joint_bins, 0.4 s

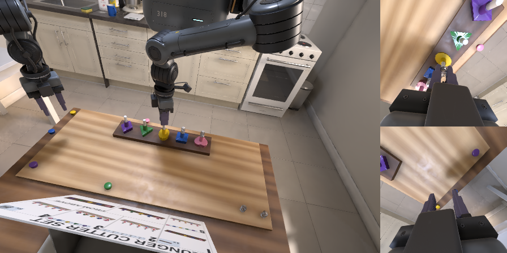R joints 102 67 -120 115 -71 -4 86, 398 -370 157, 0 0 -100, 77 -64 0, 42. L joints 91 6 -114 114 -68 -8 132, 309 -1 120, 0 0 -100, -91 -42 0, 16. Torso joints 619. Base. Camera 828 133 604, -73 -4 -69, -16 98 11

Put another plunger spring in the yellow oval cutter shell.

128 128 128 128 128 128 128 115 118 126 120 118 134 119 120 22 128 128 128 128
